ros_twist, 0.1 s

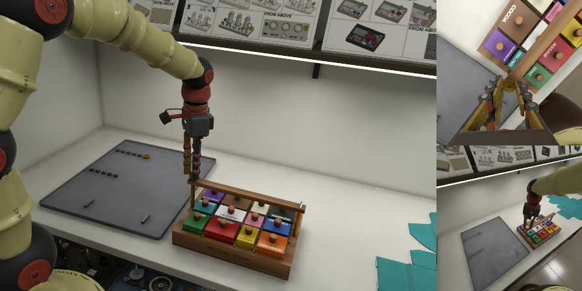R 511 74 1042, 1 0 -100, -42 -91 -1, 23. Base. Camera -55 -549 1545, 65 61 -45, 71 -70 6

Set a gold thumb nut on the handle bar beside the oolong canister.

twist: {linear: {x: 0.000, y: 0.000, z: 0.000}, angular: {x: -0.07, y: 0.04, z: -0.58}}
gripper: {position: 0.000}
cmd_vel: {linear: {x: 0.000, y: 0.000}, angular: {z: 0.00}}
